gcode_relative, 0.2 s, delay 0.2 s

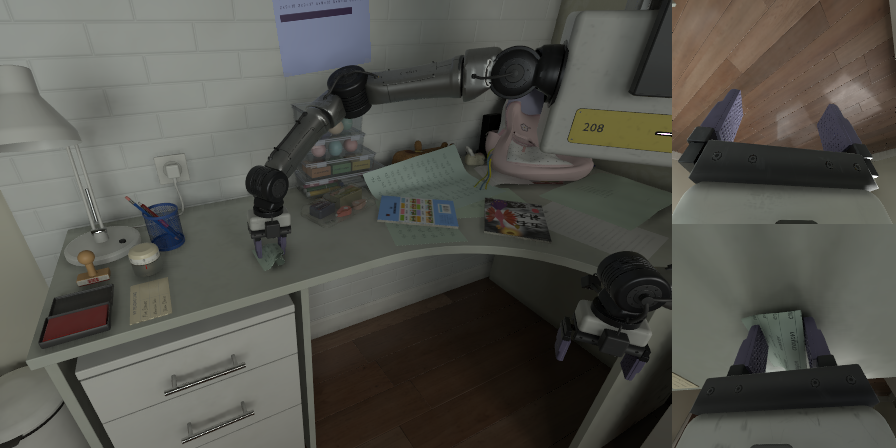R 346 -704 764, 4 -4 -100, -70 71 -5, 46. L 379 -7 731, 0 0 -100, 0 100 0, 94. Camera 978 -250 1263, -80 -35 -49, -40 92 0

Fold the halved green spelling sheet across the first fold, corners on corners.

T1 G91 G1 X-0.2 Y0.6 Z-0.2 A-0.2 B0.1 C-0.2 S32.2
